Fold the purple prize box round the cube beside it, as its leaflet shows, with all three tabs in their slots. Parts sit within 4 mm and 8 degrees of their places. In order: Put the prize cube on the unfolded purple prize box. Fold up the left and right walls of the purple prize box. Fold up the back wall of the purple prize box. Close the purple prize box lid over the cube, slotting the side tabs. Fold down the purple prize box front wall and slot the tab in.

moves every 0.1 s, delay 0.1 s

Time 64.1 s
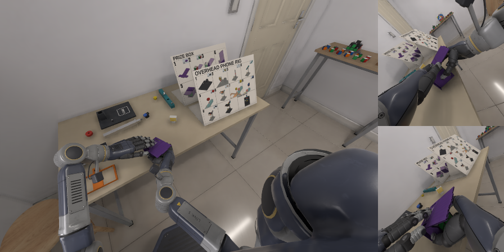C550 R460644335428531562565500576062t515512624i524588626m506588625r490541561l479540556e540634236 L439644323515598512425519437030t555396574i527355595m504347602r482355597l460377585e429634238

Rt500501500i500499500m500499500r500500499l500501499 L500495501i501506507
Rt500500499i500501500m500501500 L499491501
Rt500498500i500503500m500503500 L499493500
Rt500497500i500504500m500504500 Li500504504
R501499499
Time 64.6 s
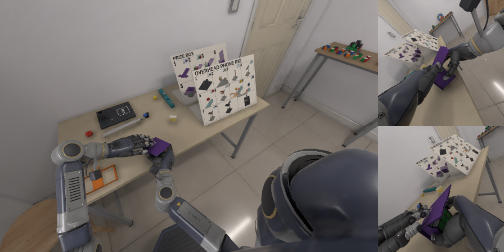C550 R460644335428531562565500576065t515510624i524590626m506589625r490541561l478540556e540634236 L439641323514598511424518437028t555396574i527359600m504347602r482355597l460377585e427633240

Rt500501500i500499500m500498500
Rt501499500i500499500m500499500r500500502l501499502 Li499503502
Rt501498500i500495500m500496500r500499505l501499504 Li499502501
Rt501506500i500499500m500499500r500499504 Li499500500
Rt500512500i500498500m500497500r500500499l500500499
